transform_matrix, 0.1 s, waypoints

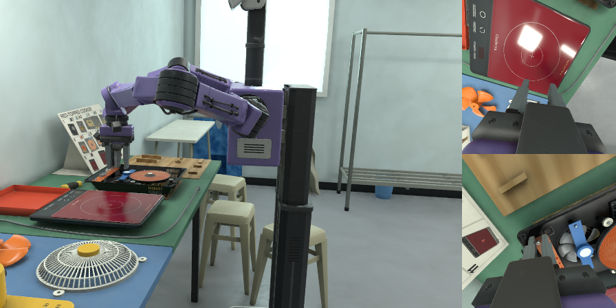R 605 -250 60, 0 0 -100, -93 36 0, 14. L 465 206 179, 0 1 -100, -100 -7 0, 41. Base. Camera 109 1468 510, 1 -98 -22, -100 -1 4
right matrix: -0.361 -0.932 0.002 0.605 -0.932 0.361 -0.004 -0.250 0.003 -0.003 -1.000 0.060; gripper: 0.014
left matrix: 0.074 -0.997 -0.002 0.465 -0.997 -0.074 0.005 0.206 -0.005 0.001 -1.000 0.179; gripper: 0.041
base: 0.000 0.000 0.000

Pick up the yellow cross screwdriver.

right matrix: -0.355 -0.935 0.001 0.605 -0.935 0.355 -0.002 -0.250 0.002 -0.001 -1.000 0.060
left matrix: 0.074 -0.997 -0.002 0.465 -0.997 -0.074 0.006 0.205 -0.006 0.002 -1.000 0.179
